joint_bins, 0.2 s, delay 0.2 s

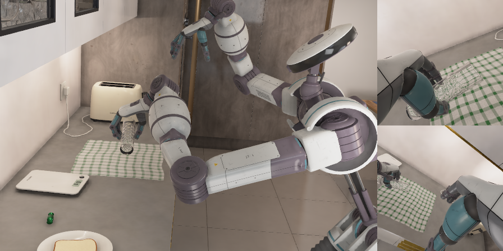R joints 111 65 -29 115 -98 115 -141, 571 -394 437, 0 0 -100, 100 0 0, 119, tips 21 -13 152, 30 130 154, 6 130 155. L joints 98 12 -59 99 32 -98 75, 787 -151 148, 8 -20 -98, -99 -12 -6, 44, tips 22 -26 153, 29 -91 155, 6 -92 154. Torso joints 420. Camera 523 1632 726, 2 -96 -28, -100 -4 7

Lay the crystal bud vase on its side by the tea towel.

129 128 128 128 128 129 128 255 128 128 128 128 128 128 128 128 128 131 119 122 116 127 128 124 64 128 128 128 128 128 128 128 128 128 128
